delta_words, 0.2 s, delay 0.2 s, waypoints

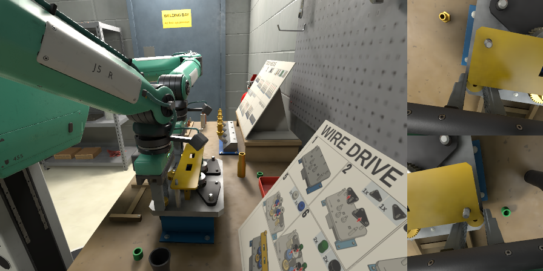R -101 286 372, 0 100 0, -7 0 -100, 26. L -86 286 581, 0 100 1, -7 1 -100, 25. Base. Camera 379, -1 36 93, 100 4 0

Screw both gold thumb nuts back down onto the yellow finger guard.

R up 63 tipaway 0 close 25 L right 3 up 58 tipaway 0 close 25 B500500500
